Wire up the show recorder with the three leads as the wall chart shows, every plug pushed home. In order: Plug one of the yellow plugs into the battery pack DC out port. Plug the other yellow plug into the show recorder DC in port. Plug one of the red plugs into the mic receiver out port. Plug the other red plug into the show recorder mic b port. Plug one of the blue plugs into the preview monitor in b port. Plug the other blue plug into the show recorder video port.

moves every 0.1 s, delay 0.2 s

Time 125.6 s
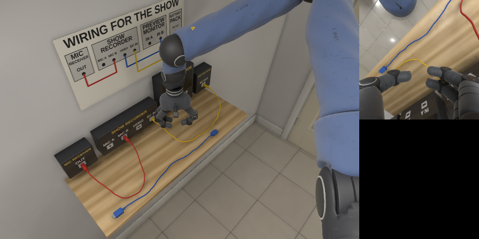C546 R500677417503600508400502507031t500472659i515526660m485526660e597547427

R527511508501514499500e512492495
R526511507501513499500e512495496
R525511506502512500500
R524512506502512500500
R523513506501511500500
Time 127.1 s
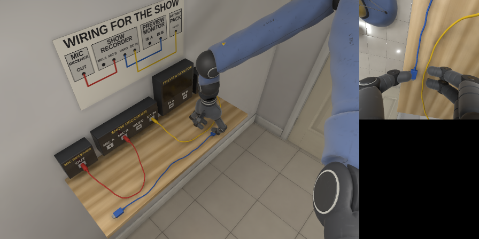C546 R533698428508599510421501561031t500472659i515526660m485526660e617553426

R510506502501505500500
R509505502501504500500
R508505502501504500500
R506502501
hold
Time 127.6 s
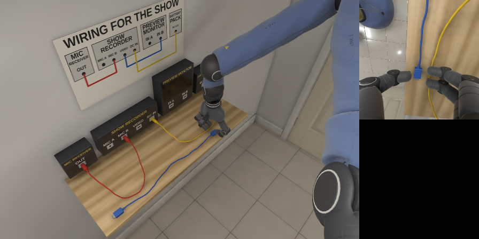C546 R538702430509599510426500568031t500472659i515526660m485526660e618553426

R501498499
hold
hold
R501500499
R501502499499500500500
R501504498499500501500
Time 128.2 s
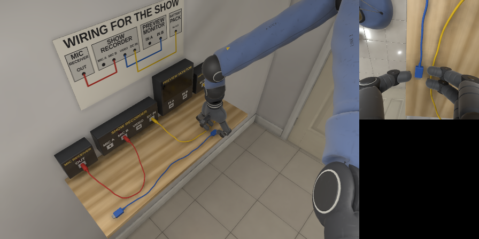C546 R539702430510599510427500569031t500472659i515526660m485526660e618553426

R500505498
R500506498
R500507498
R500507498
R500505498
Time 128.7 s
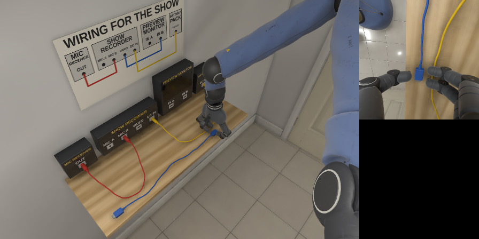C546 R539706430509599509427500569031t500472659i515526660m485526660e618556427

R501502499
R501500499
hold
R500499499499500500500
hold
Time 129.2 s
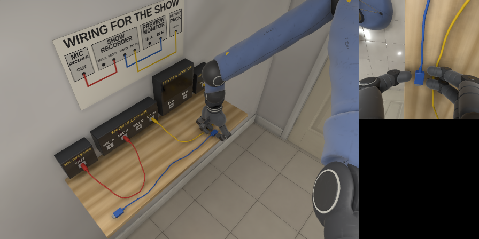C546 R539708430509599509427500569031t500472659i515526660m485526660e618557428

hold
R500499499t500507500i500496500m500496500
R499500499i500495500m500495500
Rt500506500m500495500
Rt500503500i500495501m500495500
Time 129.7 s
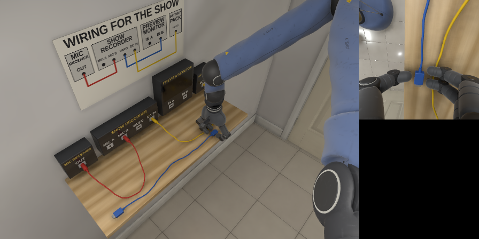C546 R539708430509599508427501569026t500476659i515524660m485524660e618558428

Rt500502500m500495500
Rt500502500i500495501m500495500
Rt500498500i500495500m500500499
Ri500495500m500501499
Ri500495500
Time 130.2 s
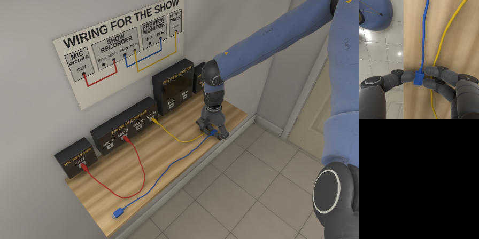C546 R538708430508599508427500569016t500480659i515519660m485518661e618558428

Ri500495500
Ri500495500
Ri500495500
Ri500495500
R501499498i500495500
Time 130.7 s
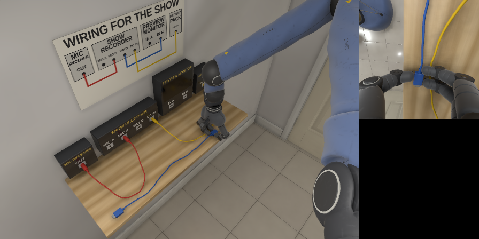C546 R538708430508599508427500569016t500478659i515513660m485519660e618558428

R501497498i500498499
R502494498t500505498i500497498m500497499
R501492498t500510496i500495497m500494498
R501492498t500510496i500494497
R500492499t500507497i500495498
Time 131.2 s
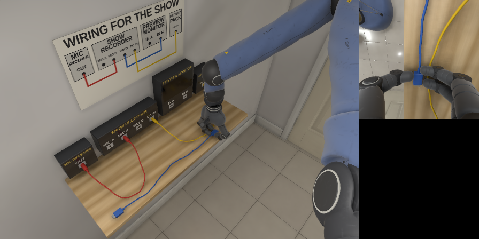C546 R538707430509599508427501569013t500479659i515511660m485518659e618556427

R500492499t500508496i500494497m500495498
R501492499i500493497m500494498
R501493499t500508496
hold
Rt500509496i500492496m500494497
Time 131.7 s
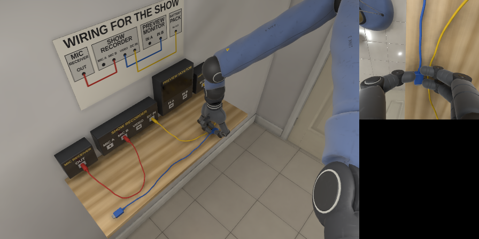C546 R538704430509599508427501569011t500481659i515511660m485517660e619554426

hold
R501498498
R501499498t500508496i500493497m500494498
R501501499t500506497i500494497m500495498
R501504499t500505497i500495497m500496498
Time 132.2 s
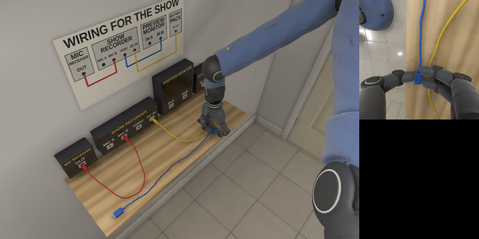C546 R538703430509599508427501569011t500481659i515511661m485517660e619554426

R500506499t500505498i500495498m500497499
R500506498t500504498i500496498
R501504498
R501502499t500503498
Ri500496498m500498499
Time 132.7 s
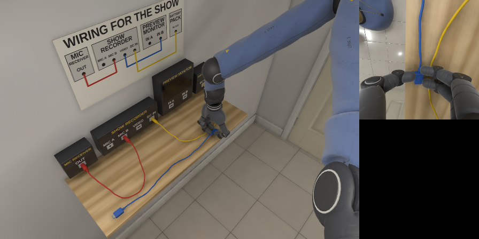C546 R539707430509599508427501569011t500481659i515511661m485517660e618557427

R500501499
hold
hold
hold
Ri500497499
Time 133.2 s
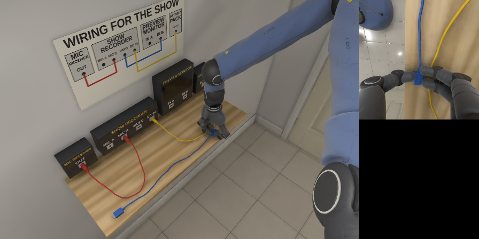C546 R538707430509599508427501569011t500480659i515510661m485517660e618557428

Rt500501499i500502499m500501500
Rt500497499i500509499m500505500
Rt500495499i500512499m500507500
Rt500494500i500512500
hold
R501498498
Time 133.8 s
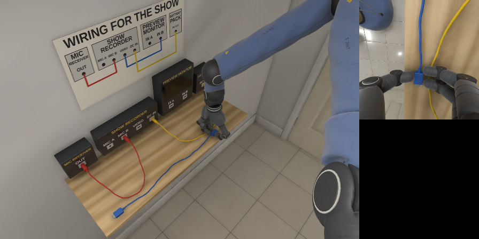C546 R538708430509599508427501569023t500476658i515521660m485523660e618557428

Ri500501500
hold
Rt500501500
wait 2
R500498499t500505500i500495500m500495500
hold
R500498498i500495500
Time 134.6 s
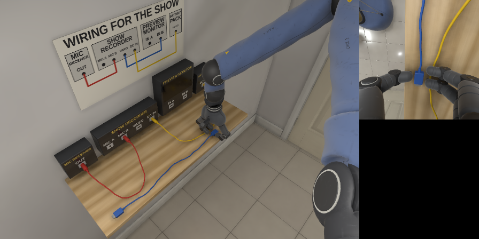C546 R538708430509599508427501569025t500476658i515523660m485523660e618557428

R500498498t500503500i500495500m500495500
Ri500495500m500495500
Rt500503500i500495500
Rt500498500i500495500m500501500
Ri500495500m500501500
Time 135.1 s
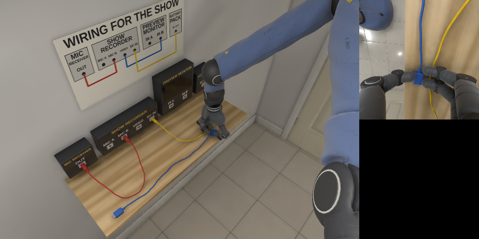C546 R538707430509599508427501569014t500480659i515515660m485517660e618557428

Ri500495500
Ri500495500
Rt500502500i500500499m500499500
Rt500504499i500499499m500498499
Rt500506497i500498498m500496498
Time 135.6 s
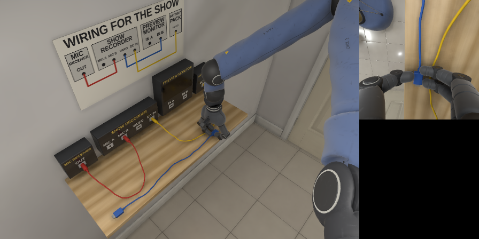C546 R538707430509599508427501569013t500478659i515510660m485518660e618557428

Rt500509496i500494497m500493497
Rt500511494i500491495m500491496
R500497499t500510495
R500496499t500511495i500490495
R500494499m500490496
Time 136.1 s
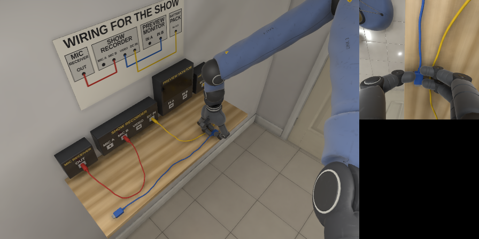C546 R538707430509599508427501569010t500481658i515511660m485517660e618557428

R501493498
R501493498m500490495
R501493498
R500492499
R501492499
